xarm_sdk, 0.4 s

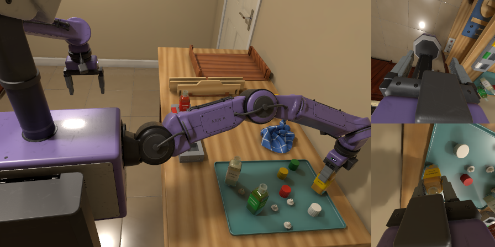R 63 -851 104, 0 0 -100, -41 91 0, 44. L 421 -42 249, 0 0 -100, 0 -100 0, 94. Base. Camera -415 -202 801, 74 -19 -65, -18 -98 8
right.set_servo_cartesian([62.9, -851.0, 104.0, 179.9, 0.1, -155.6])
right.set_gripper_position(395)
left.set_servo_cartesian([421.2, -42.3, 249.4, -179.9, -0.1, 0.0])
left.set_gripper_position(850)
base.move(0.0, 0.0, 0.0)

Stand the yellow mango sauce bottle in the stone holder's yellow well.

right.set_servo_cartesian([125.0, -784.7, 159.2, 179.9, -0.3, -148.5])
right.set_gripper_position(304)
left.set_servo_cartesian([421.5, -41.1, 249.2, -180.0, 0.0, 0.0])
